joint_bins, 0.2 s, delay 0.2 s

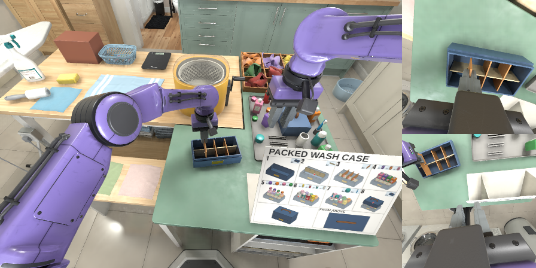R joints 162 30 28 111 -12 -84 61, 443 -201 351, 0 0 -100, 0 -100 0, 22. L joints 106 -13 31 53 -7 -72 65, 571 -13 101, -7 -1 -100, 13 -99 0, 2. Torso joints 794. Base. Head 0 52. Camera 125 0 703, 62 0 -79, 0 -100 0

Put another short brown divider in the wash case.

128 128 128 128 128 128 128 60 126 127 127 127 128 129 127 1 128 128 128 128 128 128
